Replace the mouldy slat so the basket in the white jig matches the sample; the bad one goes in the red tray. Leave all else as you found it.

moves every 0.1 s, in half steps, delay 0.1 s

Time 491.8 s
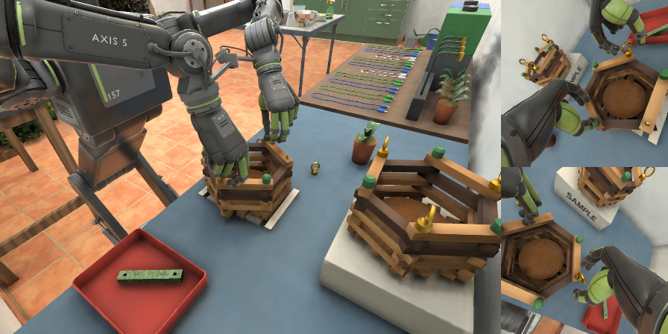C539 R486585353468594512588534466050t515515624i524579625m506579625r490540566l479539560e413512320 L513586387500600500463500593034t516478624i524429625m507429625r490460566l479461560e512529486

R499498507502384499500e498544475
R497498508503384501500
R496498506502382499500t500505500i500495500m500495500
R495500504500384500500e517544493
R493498503500384500500t500505500i500495500m500495500 Lt501499500
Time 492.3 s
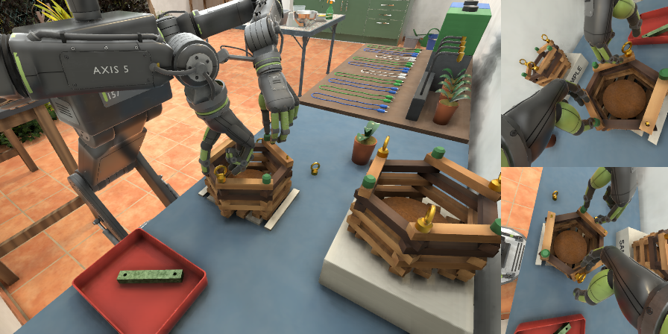C539 R486585353475594477569534563043t515518624i524575625m506575625r490540566l479539560e415525316 L513586387500600500463500593034t516477624i524429625m507429625r490460566l479461560e512529486

R493498505502384499500t500504500i500495500m500495500e526532507
R493500503503386501500i500495500m500495500e529524512 Lt501500500
R494498500500404500500t500503500i500495500m500495500e527518513
R496498500500430500500t500503500i500495500m500495500
R496500500500462500500t500503500i500495500m500495500
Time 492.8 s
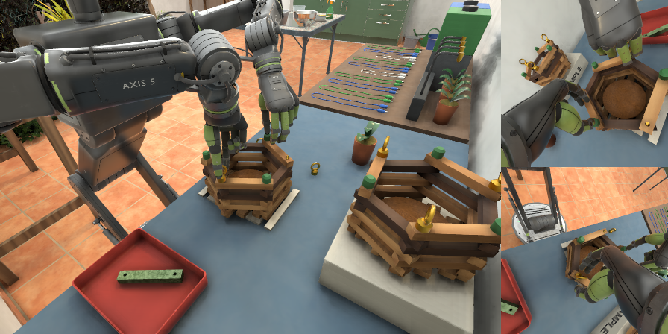C539 R485585353504594466490534594030t515523624i524568625m506568625r490540566l479539560e421531318 L513586387500600500463500593034t515478624i524429625m507429625r490460566l479461560e512529486

Rt500504500i500495500m500495500 Lt501499501
Ri500495500m500495500
Rt500504500i500494500m500495500
Rt500504500i500494500m500495500
Rt500504500i500494500m500499500
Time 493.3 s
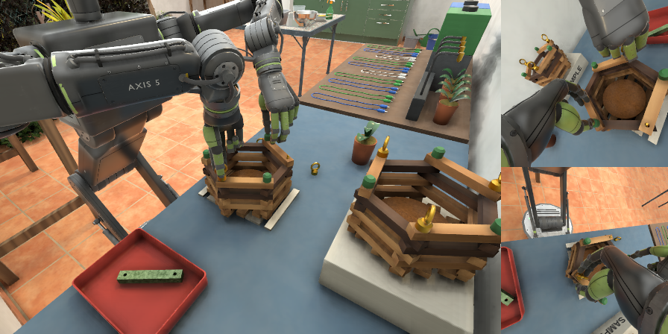C539 R485585353506594466485534593017t515528624i524559626m507561626r490540566l479539560e422532318 L513586387500600500463500593034t514478625i524429625m507429625r490460566l479461560e512529486

Rt500504500i500494499 Lt503499500
R499498498t500504500i500494499
Rt500504500i500497500
Rt500504500i499500500
Rt500504500 Lt503499500
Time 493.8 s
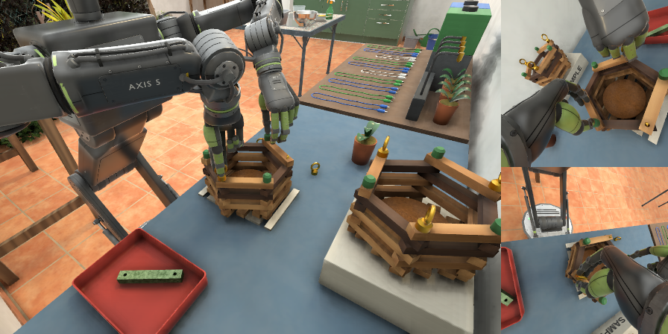C539 R485585353506594466485534593009t515535624i524555626m507561626r490540566l479539560e422532318 L513586387500600500463500593034t515478625i524429625m507429625r490460566l479461560e512529486

Rt500504500
Rt500504500
Rt500504500
Rt500504500
Rt500503499i500497499m500497499
R497500497t501509497i499494498m499494498r500500498l500500498
Rt502514494i498491497m499491496r500500497
R499498498t502515494i498491496m499491496r500500497l501500497
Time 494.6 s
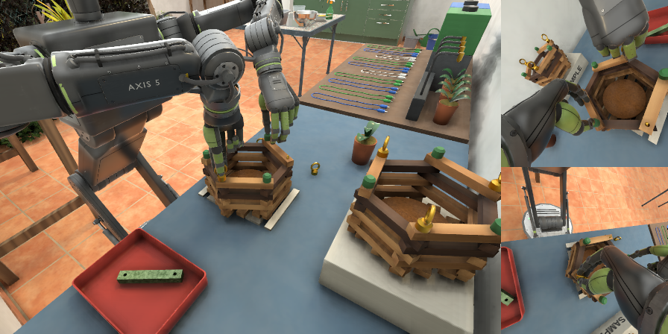C539 R485585353506594466485534593003t515540624i523555625m506560625r490540564l479539558e422532318 L513586387500600500463500593034t515478624i524429625m507429625r490460566l479461560e512529486

R499498498i498490496m500491496r500500497
R499498498500514500500r500500497l501501497
R499498498500540500500i499491497r500500497
R502498499497570499500r500500497l500500498e482482492
R503498497497598499500r500501497l500500498
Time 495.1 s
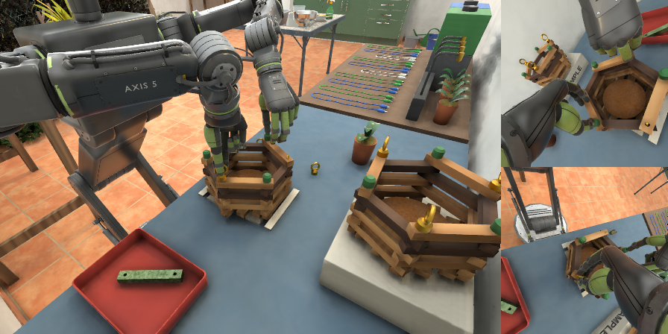C539 R485585353495594466513534593002t515540624i524554625m507560625r490540560l479540554e420530317 L513586387500600500463500593034t515478624i524429625m507429625r490460566l479461560e512529486

R503498497497612499500e473468492 Lt503498500
R502498495497616499500r500501498l500501498
R502498495497618499500e477458501
R501498493499618498500
R500498494499616498500t503515494r499501499l500501499e489450515
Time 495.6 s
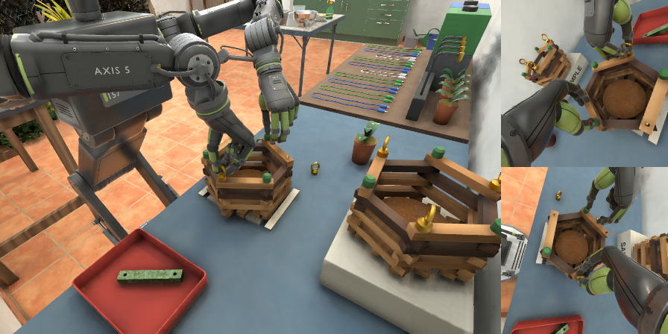C539 R486585353468594488589534532002t515540624i524553625m507560625r490541557l479541552e413521316 L513586387500600500463500593034t515478624i524429625m507429625r490460566l479461560e512529486

R499498492498616501500t502510497i498495498m499493498
R497498493498616501500r499501499e508452531
R495498493498616501500r500501499e514456535
R495498493498618501500t502511496m499494497e519462537
R495500493498618501500e525468540
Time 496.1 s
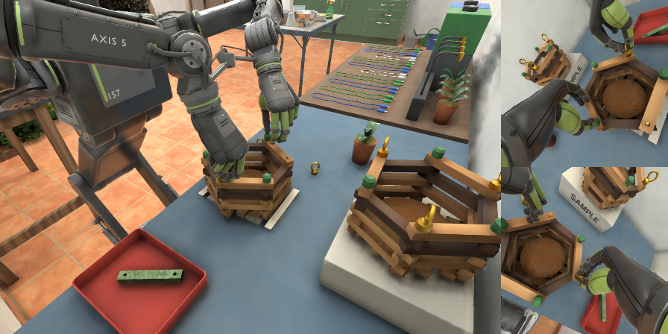C539 R486585353475594523568534435002t515539624i523553625m506560625r490543556l478542551e415508324 L513586387500600500463500593034t515477624i524429625m507429625r490460566l479461560e512529486

R494498496500604500500e524474538
R495498498500582500500t502513495
R497498497500554500500t501507498i500498499m500497499
R499498498500524500500t500499500i500499500m500499500 Lt502499500
Rt500498500i500502500m500502500
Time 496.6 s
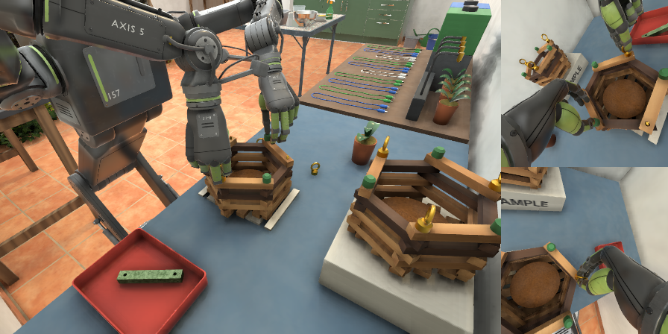C539 R486585353495594533515534407004t515538624i523553625m506559625r490543556l478542551e419504330 L513586387500600500463500593033t515477624i524429625m507429625r490460566l479461560e512529486

Rt501496500i500505500m500504500
Rt501490500i500514500m500511500r500499502l500499501
R497498499500500500500t501476499i500523500m500521500r500498506l500499504
Rt500480500i500520501m500515500r500498506l500499503
Rt500489500r500499502l501499505
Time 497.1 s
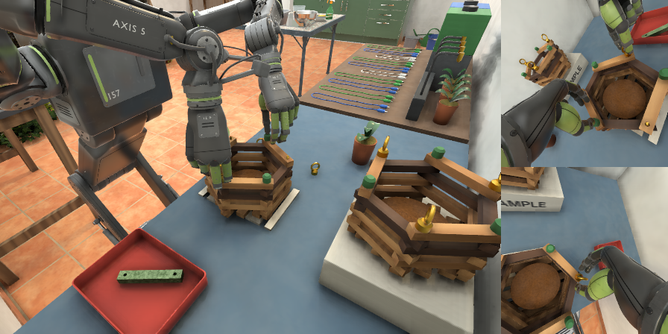C539 R486585353494594533515534407045t515517624i523575625m506578625r490541561l478540554e419504330 L513586387500600500463500593034t515478624i524429625m507429625r490460566l479461560e512529486

Ri500504500r500499503l501499504 Lt502499501
R498498501r500499503l501499504
Rr500500502l500500502
Rr500500502
R497498499500486500500l500500501
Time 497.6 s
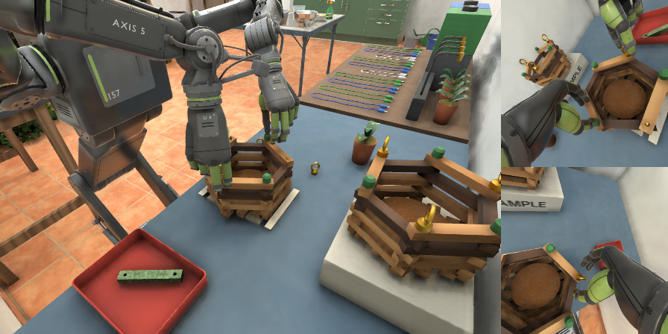C539 R486585353494594534515534407050t515514625i523579625m506579625r490540564l479539559e419504330 L513586387500600500463500593034t515477625i524429625m507429625r490460566l479461560e512529486

R499498498500460500500r500500502
R502500499501430502500e484514476
R503500501503404501500 Lt502500500
R503498503502390499500e479530463
R502498504502384499500
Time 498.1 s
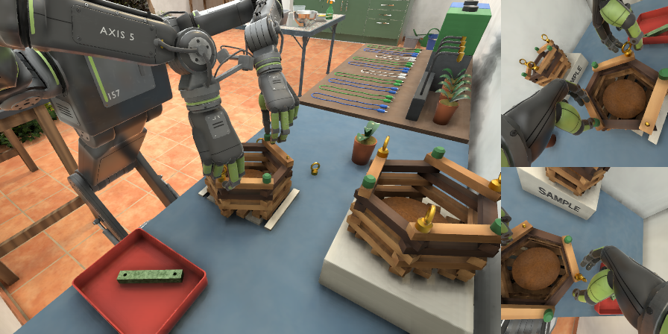C539 R486585353473594522572535440050t515514625i523579625m506579625r490540566l479539560e415509323 L513586387500600500463500593034t515478625i524429625m507429625r490460566l479461560e512529486

R500498506500384500500e487538468
R499500507500384500500
R497500508502384499500e499546477
R496500506502384499500
R496498506502384499500t500505500i500495500m500495500
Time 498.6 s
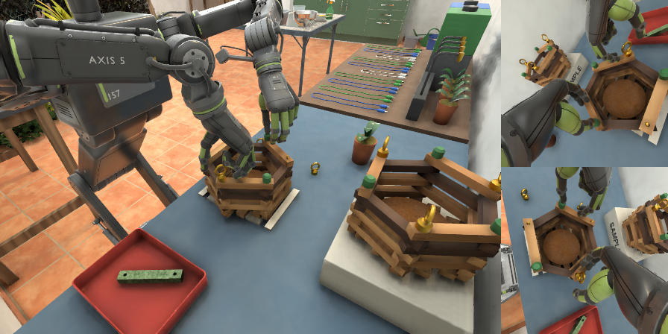C539 R486585353469594486586534537050t515514625i523579625m506580625r490540566l479539560e414521316 L513586387500600500463500593034t515478624i524429625m507429625r490460566l479461560e512529486

R493498505501384502500e520540496
R493498503500384500500t500505500i500495500m500495500e526530505
R493498503502382499500t500504500i500495500m500495500e527528508 Lt502499500
R493500503503396501500t500504500i500495500m500495500e529524512
R494498500500418500500t500504500i500495500m500495500e524516512
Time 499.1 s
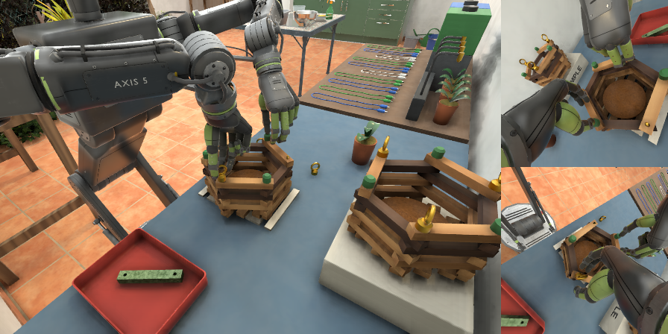C539 R485585353497594466509534594035t515521625i523571625m506571625r490540566l479539560e420530317 L513586387500600500463500593034t515478624i524429625m507429625r490460566l479461560e512529486

R496498500500446500500t500505500i500495500m500495500
R497498499500476500500t500505500i500495500m500495500
Rt499505500i500495500m500495500
Rt499505500i500495500m500495500
Rt500505500i500495500m500495500
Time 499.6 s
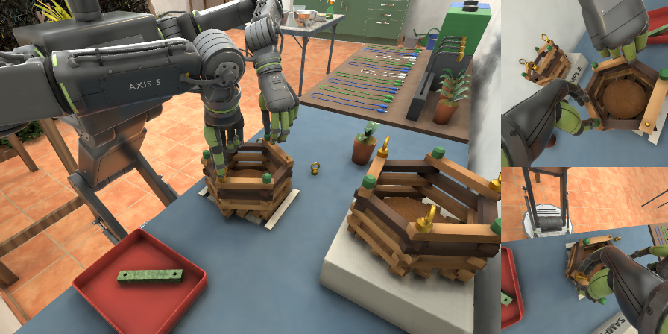C539 R485585353506594467485534593020t515528625i523563625m506563625r490540566l479539560e422531318 L513586387500600500463500593034t515478624i524429625m507429625r490460566l479461560e512529486

Rt500505500i500495500m500495500
Rt500505500i500495500m500495500
Rt500505500i500495500m501500500
Rt500506500i500495500
Rt500506500i500494500m500501499
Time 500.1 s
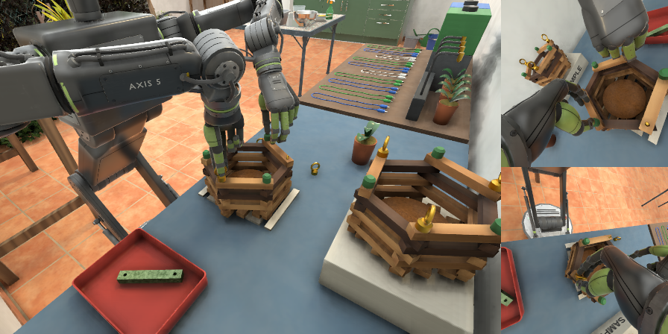C539 R485585354506594466485534593007t515536625i524555626m507561626r490540566l479539560e422531318 L513586387500600500463500593034t515477624i524429625m507429625r490460566l479461560e512529486

Rt500506500
R497500499t500504499i500498499m499497499
Rt501510496i499495497m500494498r500501498l500500498
Rt502516493i498492496m500491497r500500497l501500497
R497498499500504500500t502517493r500500497
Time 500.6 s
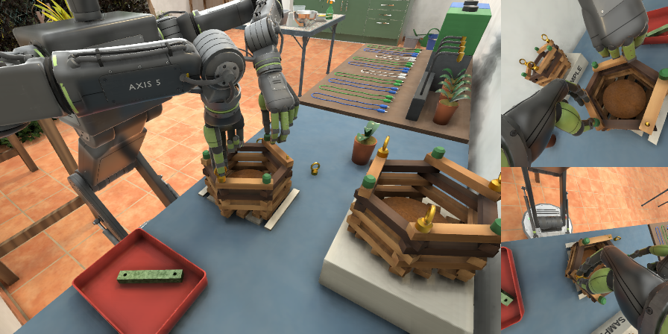C539 R485585353506594467486534593002t515539624i524552625m507560625r490540564l479539558e422531318 L513586387500600500463500593034t515477624i524429625m507429625r490460566l479461560e512529486

R500498500500526500500m499492497r500500497l501501497 Lt502500501
R502498499498554501500t503516494i498493497r500500497
R501498497497584499500r500500497l500500498e479480491
R502500495497606499500r500500497l500500498
R502500495499614498500e471466492
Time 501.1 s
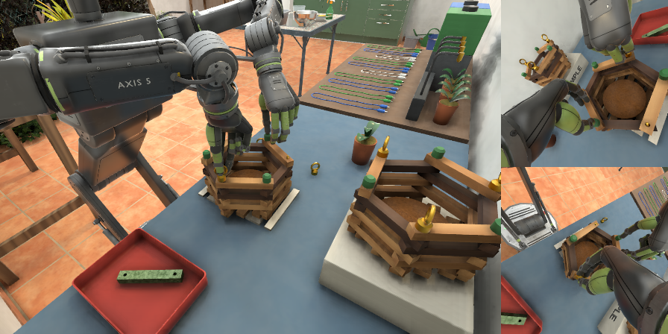C539 R486585353485594469541534585001t514540624i524551625m506560625r490540560l479540554e418528316 L513586387500600500463500593034t515478625i524429625m507429625r490460566l479461560e512529486

R501500493499616498500r500501497l500501498
R501500493497618499500
R501500491498618501500e487454512 Lt502499500
R499498492498616501500m500491497r499501499l500501499e493448520
R497498493498616501500t503514495i499496499m500492497e500450526
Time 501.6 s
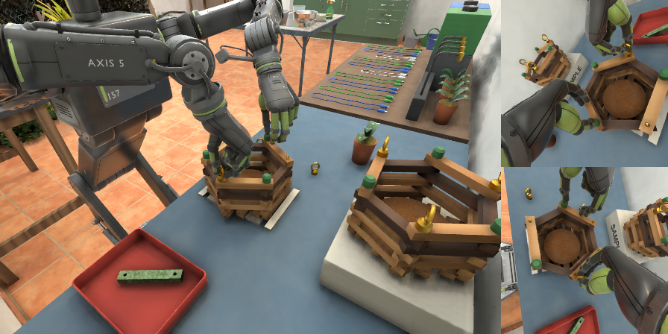C539 R486585352466594499594534501000t515540624i523550624m506559625r490541557l478541552e413516318 L513586387500600500463500593034t515478625i524429625m507429625r490460566l479461560e512529486

R495498493497616499500t502511496i499498499m500493497r500501499l500501499e508454529
R495500493497616499500t502512496i499497499r500502499e516458534 Lt502500500
R496500495498616501500t502514495m499492497e522464539
R494498496500614500500t502516494i499496499m499492497
R496498495500596500500t503517493m499492496
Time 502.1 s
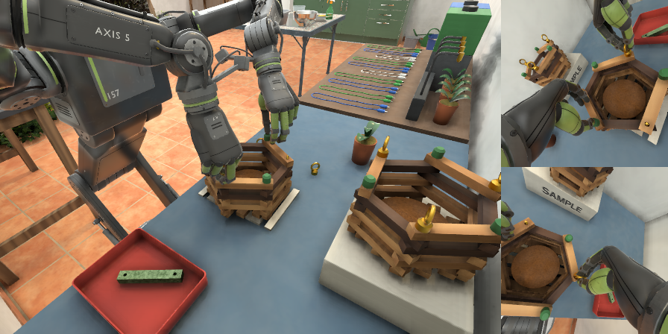C539 R485585352484594530544534417000t515540624i523550624m506559625r490543556l478542551e416506326 L513586387500600500463500593033t515477624i524429625m507429625r490460566l479461560e512529486

R498498496498570501500t502513495i499497499m500494497e519486527
R498498496498538501500t501505499i500500499m500498500
R501498497500514500500t501499500i500502500m500502500
Rt501497500i501504500m500504500
R499498498503500501500t501496500i500506501m500505500 Lt501501501
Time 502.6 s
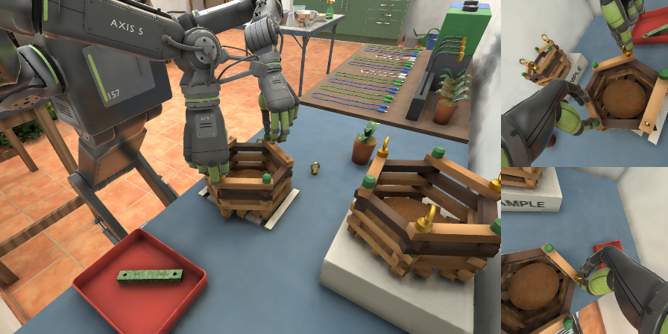C539 R485586352495594533514533407005t514536625i523551624m506560625r490543556l478542551e418504330 L513586387500600500463500593033t515477624i524429625m507429625r490460566l479461560e512529486

Rt502484499i501520501m500516500r500498504l501498503
Rt502475498i501525501m500519500r500499503l500499503
Rt501481499i501520500m500513500r500498506l500498505
Rt499492500i500510500r500500504l500499503
Rt499500501i500504500r500500504
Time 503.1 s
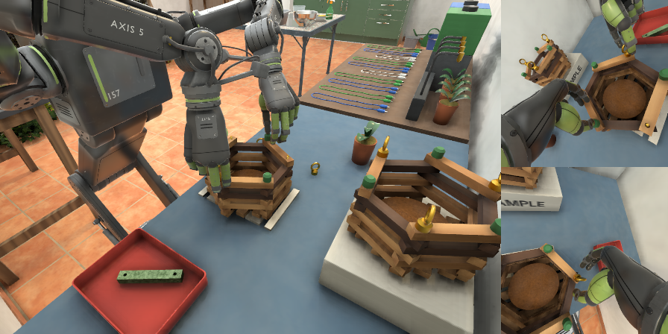C539 R485586352494594534514534407051t515513624i524577625m506579625r490541562l478540556e418504330 L514586387500600500463500593035t514479625i524429625m507429625r490460566l479461560e512529486

R498498501500496500500r500500502l501500502 Lt503499500
R500498500500472500500r500500502
R503498501500444500500r500500502l500500502
R503498503502416499500e483516474 Lt503499500
R504500505502396499500r500499501l500500501
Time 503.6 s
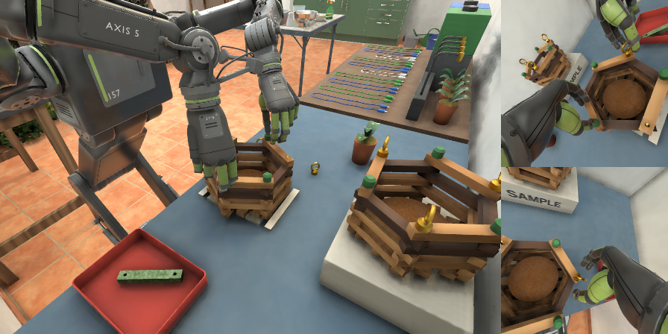C539 R485585352482594529549534420050t515514624i524579625m506579625r490541565l478540559e416506326 L514586387500600500463500593034t514478624i524429625m507429625r490460566l479461560e512529486

R504500505500386500500r500499501e481532464
R502500506501384502500
R500498506502384499500e490542470 Lt504498500
R498498505502384499500
R496498506502384499500
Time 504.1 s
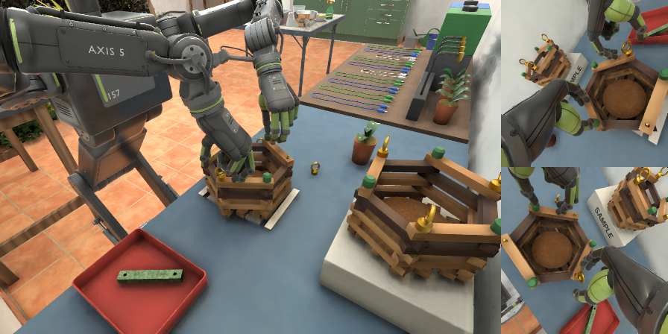C539 R486585353466594497594534507050t515514624i524579625m506579625r490540566l478540559e413517318 L513586387500600500463500593034t515478624i524429625m507429625r490460566l479461560e512529486

R494498507502384499500t500505500i500495500m500495500e512546487 Lt504498501
R493498505500384500500e517538495
R493498505500384500500t500505500i500495500m500495500e524538501
R493500503501384502500t500504500i500495500m500495500e528536506
R492500501503386501500t500504500i500495500m500495500e530526511
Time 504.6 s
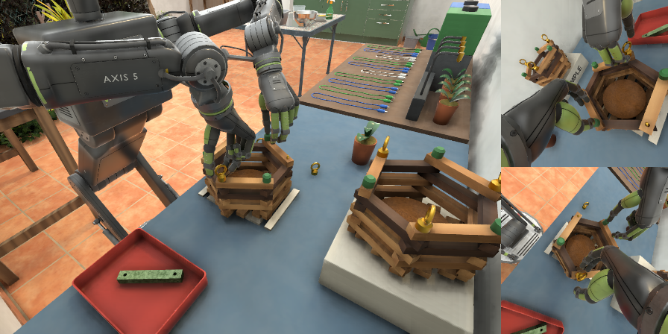C539 R485585353487594468535535587038t515520625i524573625m506573625r490540566l478540559e418528316 L513586387500600500463500593033t515477625i524429625m507429625r490460566l479461560e512529486

R494498500502406499500t500504500i500496500m500495500
R496498500500430500500t500504500i500496500m500495500 Lt503499500
R496498500500462500500t500505500i500496500m500495500
R497498499500488500500t500505500i500496500m500495500
Rt500505500i500496500m500495500
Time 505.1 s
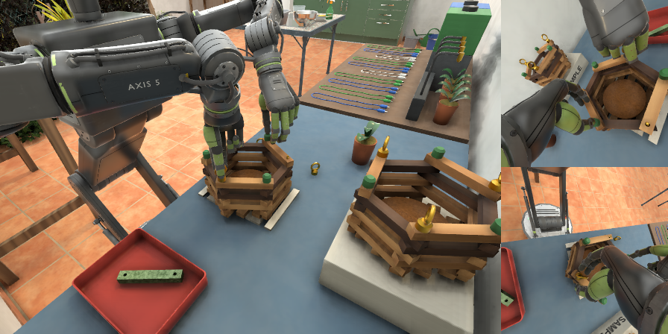C539 R485585353506594466485534593024t515526625i524566625m506565625r490540566l478540559e422531318 L514586387500600500463500593034t515477625i524429625m507429625r490460566l479461560e512529486

R497500499500500500500t500505500i500495500m500495500
Rt500505500i500495500m500495500
Rt500505500i500495500m500501500 Lt503499499
R499498498t500505500i500495500
Rt500505500i500495500m500501499 Lt502500500
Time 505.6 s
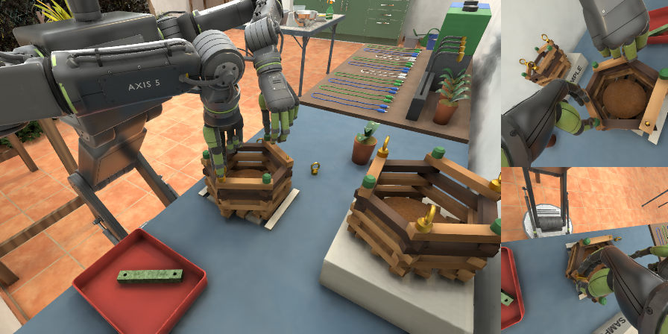C539 R485585353506594466485534593012t515534625i524558625m506563626r490540566l478540559e422531318 L513586387500600500463500593033t516477624i524429625m507429625r490460566l479461560e512529486

Rt500505500i500495500
Rt500505500i500495500
Rt500505500i500495500
Rt500504498i499499499m500499499 Lt501500501
R498498501500504500500t501509496i498497498m500496499r500500498l501500499
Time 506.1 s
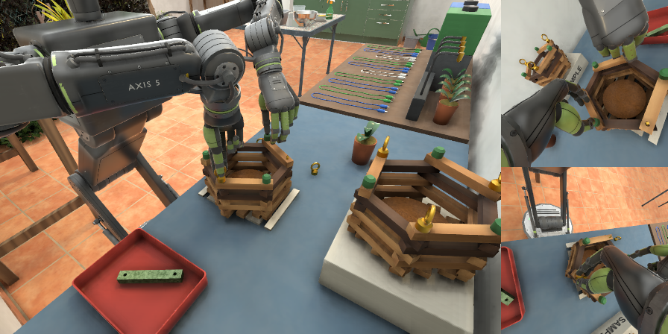C539 R485585353506594466485534593005t515538625i524553626m506563625r490540566l478540559e422531318 L513586387500600500463500593033t516477624i524429625m507429625r490460566l479461560e512529486

R500500500500526500500t502515494i498494497m500494498r500500497l501500497
R502500499500554500500t502515494i498493497m500493498r500500497
R501500497497584499500r500500497l500500498e477480490
R503500497497606499500r500500497l500500498
R503498497499614498500t503514495m499493497r500500497l500501498e471466492
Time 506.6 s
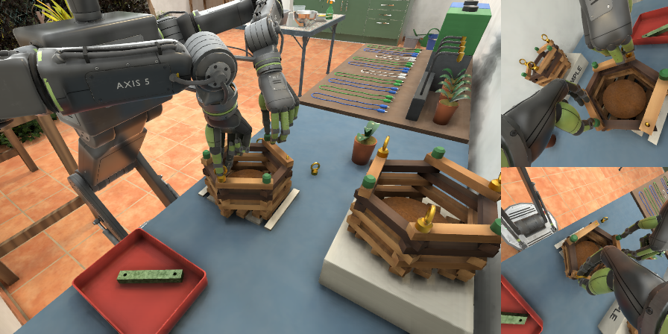C539 R486585353485594469541534585001t514541623i523552624m507562625r490540562l479540556e417528316 L513586387500600500463500593034t515477624i524429625m507429625r490460566l479461560e512529486

R502498495499616498500r500500497l501501498
R501500493498616501500r500501497l500501498e480458504
R501500491498618501500l500501498
R499500492497616499500e492450518
R497498493499616498500r500501498l500501498e500450526
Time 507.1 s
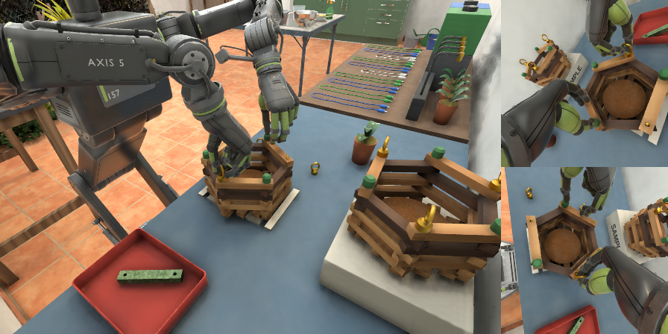C539 R485585352466594499594534502000t515541623i522551624m506561624r490541558l479541552e412516318 L513586387500600500463500593033t515477625i524429625m507429625r490460566l479461560e512529486

R498498494500618500500e508454531
R498498494498618501500
R496498495498618501500i500496499r499501499e522464539
R496498495498612501500i500496499 Lt502500500
R497498497498594501500t503514495r499501500
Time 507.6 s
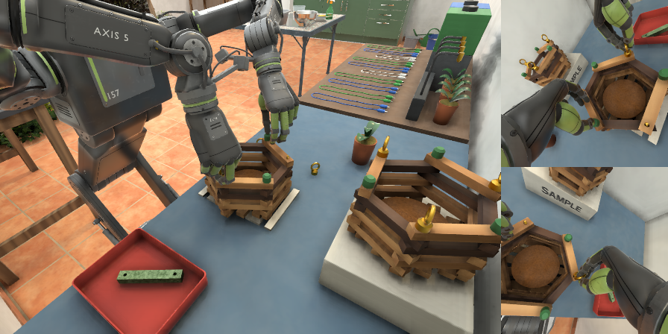C539 R485585352484594530545534417000t513542623i523549624m506557623r490542556l478542551e416506326 L513586387500600500463500593033t514477624i524429625m507429625r490460566l479461560e512529486

R498498496498572501500t504513495r500501500e518484529
R500498496498540501500t505503498i500505500m501505501r500500502l500499501
Rt505484502i502518502m501515503r500498506l501498505
Rt505472502i502525502m501522503l501497506
Rt505472502i501526502m500518502r500499507l501498506 Lt502502500
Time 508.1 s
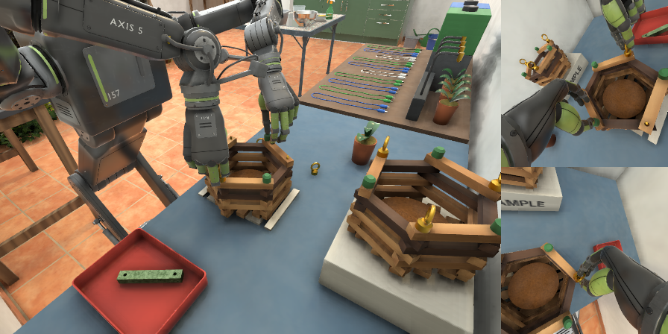C539 R485585352494594533515533407023t513529624i525564625m507570625r490541561l479540555e418503331 L513586387500600500463500593034t514478624i524429625m507429625r490460566l479461560e512529486

Rt503479500i499516500
Rt501492500i499507500m500503500r500500502
Rt499500500r500500502l500500501 Lt503499501
Rt499503500r500500501
Lt503499501
R497500499502496499500i500499500
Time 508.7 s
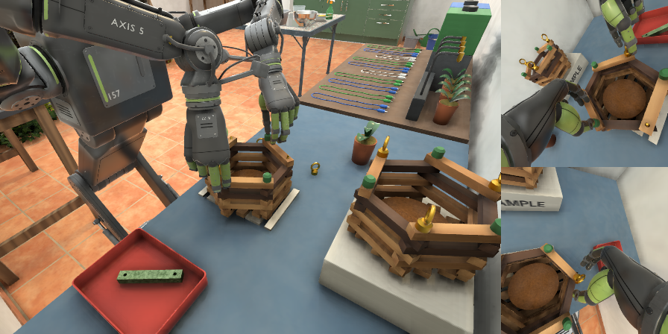C539 R485585352494594533515534407051t515513624i524580626m507580625r490540566l479539559e418503331 L514586387500600500463500593034t515478624i524429625m507429625r490460566l479461560e512529486

R500500500502474499500t500501500
R503498501500446500500
R503498503500416500500e484518472
R504498505503394501500 Lt504499501
R502498506503386501500e481532464
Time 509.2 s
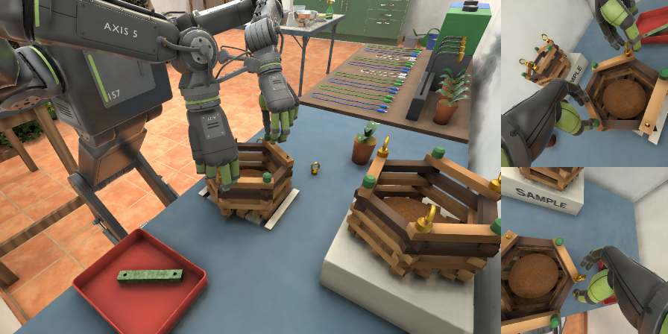C539 R485585352478594527557534426050t515514624i524579626m507580625r490540566l479539559e415508324 L514586387500600500463500593034t515478624i524429625m507429625r490460566l479461560e512529486

R500500504502384499500
R500498506502384499500
R498498505502384499500e496544474 Lt504499500
R496500506502384499500 L496512502500500500500
R496498506502384499500t500505500i500495500m500495500
